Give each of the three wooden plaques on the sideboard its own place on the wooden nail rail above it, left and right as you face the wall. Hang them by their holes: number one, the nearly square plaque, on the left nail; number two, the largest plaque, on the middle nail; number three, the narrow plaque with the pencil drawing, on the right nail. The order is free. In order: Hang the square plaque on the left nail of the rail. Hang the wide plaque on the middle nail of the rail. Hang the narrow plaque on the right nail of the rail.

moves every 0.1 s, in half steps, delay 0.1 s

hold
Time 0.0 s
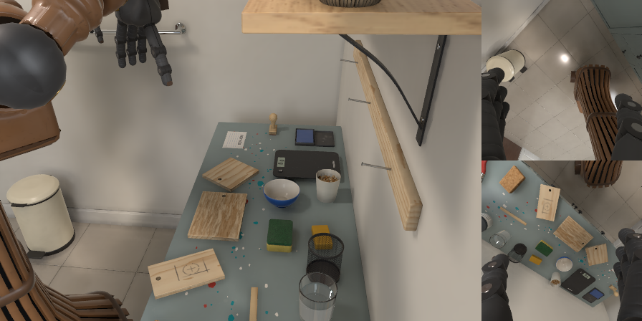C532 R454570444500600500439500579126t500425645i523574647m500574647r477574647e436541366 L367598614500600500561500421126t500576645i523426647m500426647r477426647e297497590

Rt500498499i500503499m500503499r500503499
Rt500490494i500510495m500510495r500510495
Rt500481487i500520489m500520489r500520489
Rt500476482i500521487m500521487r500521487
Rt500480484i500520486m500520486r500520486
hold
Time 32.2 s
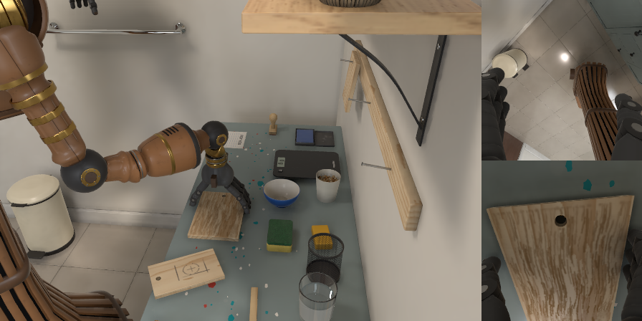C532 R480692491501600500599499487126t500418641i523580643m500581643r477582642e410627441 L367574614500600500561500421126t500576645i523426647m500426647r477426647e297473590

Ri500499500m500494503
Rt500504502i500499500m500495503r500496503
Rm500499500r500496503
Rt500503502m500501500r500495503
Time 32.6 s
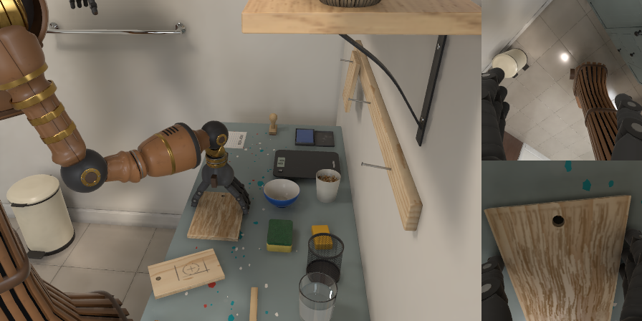C532 R480692491502600500599498487126t500421643i523579644m500578645r477579644e410627441 L367574614500600500561500421126t500576645i523426647m500426647r477426647e297473590

Rt500503501i500498501m500496501r500497501
Rt500512504i500493503m500491504r500493502
Rt500521507i500488505m500487505r500488504
Rt500523507m500487505r500486505
Rt500523507i500488504m500486505r500486505
Rt500524507i500488504m500486505r500486505
hold
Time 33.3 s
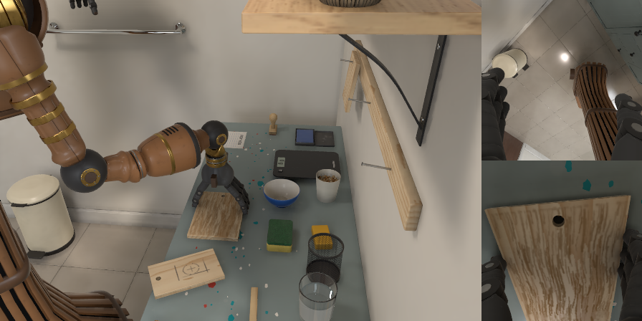C532 R480692491502600500599498487126t500424644i523577645m500577645r477577645e410627441 L367574614500600500561500421126t500576645i523426647m500426647r477426647e297473590

hold
hold
hold
hold
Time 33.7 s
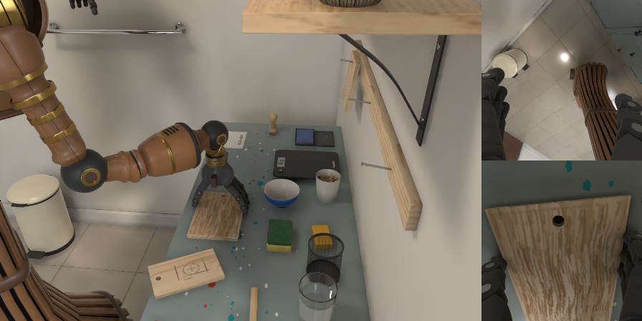C532 R480692491501600500599499487126t500424644i523576645m500577645r477577645e410627441 L367574614500600500561500421126t500576645i523426647m500426647r477426647e297473590

hold
hold
hold
hold
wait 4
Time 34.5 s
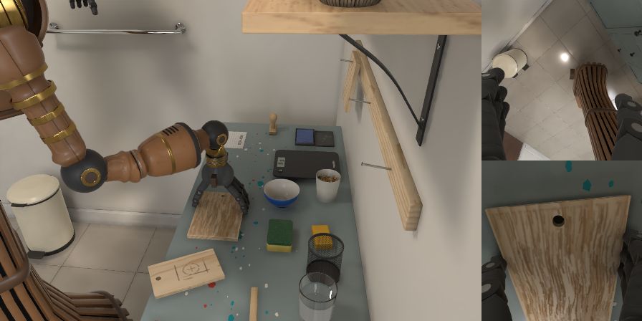C532 R480692491501600500599499487126t500424644i523576645m500577645r477577645e410627441 L367574614500600500561500421126t500576645i523426647m500426647r477426647e297473590

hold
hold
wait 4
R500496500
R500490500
